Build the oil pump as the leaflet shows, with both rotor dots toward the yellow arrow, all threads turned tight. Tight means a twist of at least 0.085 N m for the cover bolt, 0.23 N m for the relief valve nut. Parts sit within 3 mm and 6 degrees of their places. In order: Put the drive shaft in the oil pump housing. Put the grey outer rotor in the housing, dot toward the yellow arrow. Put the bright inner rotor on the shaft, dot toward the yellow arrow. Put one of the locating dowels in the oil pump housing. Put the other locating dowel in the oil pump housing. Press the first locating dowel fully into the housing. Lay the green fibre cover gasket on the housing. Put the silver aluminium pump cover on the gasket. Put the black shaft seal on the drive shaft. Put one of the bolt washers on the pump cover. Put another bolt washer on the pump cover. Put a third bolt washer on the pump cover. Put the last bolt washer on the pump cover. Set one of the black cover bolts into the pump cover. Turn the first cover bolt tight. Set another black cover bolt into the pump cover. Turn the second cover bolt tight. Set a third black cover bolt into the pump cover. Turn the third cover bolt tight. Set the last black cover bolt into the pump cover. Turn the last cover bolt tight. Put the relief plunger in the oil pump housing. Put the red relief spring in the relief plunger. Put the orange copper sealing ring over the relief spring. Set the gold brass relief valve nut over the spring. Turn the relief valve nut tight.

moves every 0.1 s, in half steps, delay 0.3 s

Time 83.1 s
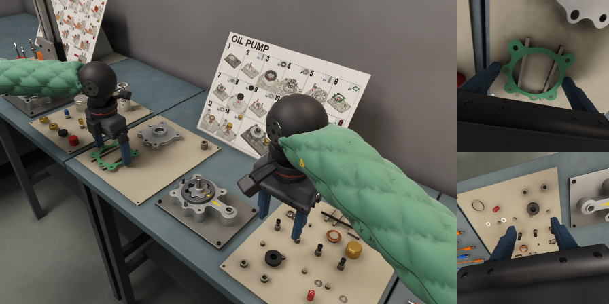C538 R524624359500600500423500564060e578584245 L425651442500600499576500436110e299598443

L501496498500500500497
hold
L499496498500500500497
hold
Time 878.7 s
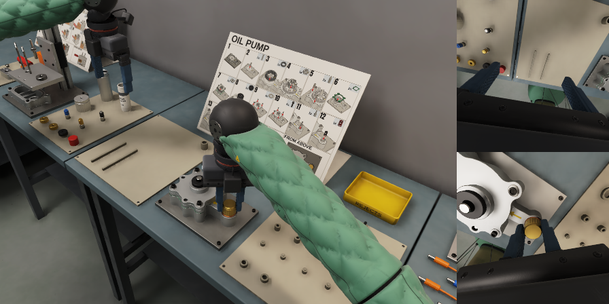C538 R504640384499600501600501495029e570621283 L428607458499600499576500435110e308584446

R501498498499578502500
R501496498500580500500
R501496498499578502500
R501496498499578502500
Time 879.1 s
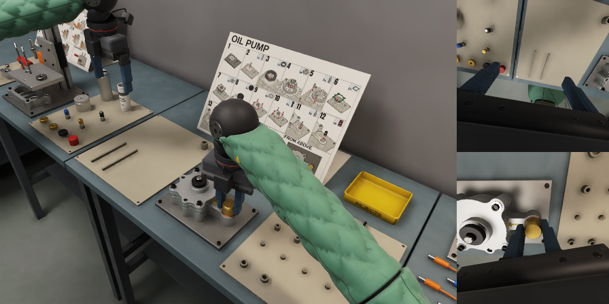C538 R504640384500600501582501443029e569622283 L428607458499600499576500435110e308584446

R499498498500578500500
R499498498500578500500
R499498498500580500500
R501498498500580500500
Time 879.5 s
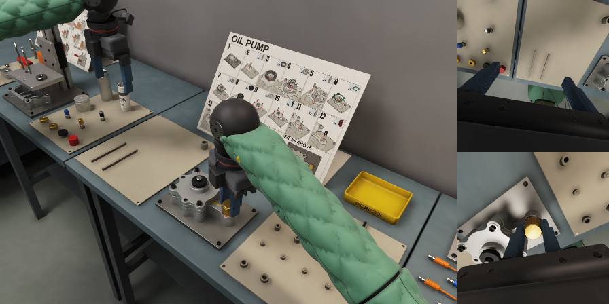C538 R504640383500600500540500408029e569623283 L428607458499600499576500435110e308584446

R499498498500580500500
R499498496500578500500
R501496496502554501500
R501496496499524502500
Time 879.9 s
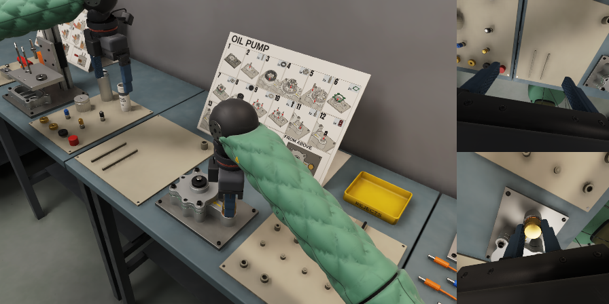C538 R503640383500600500485500401029e569625284 L428607458499600499576500435110e308584446

R501496496500506500500
hold
R501498498500500500516
hold
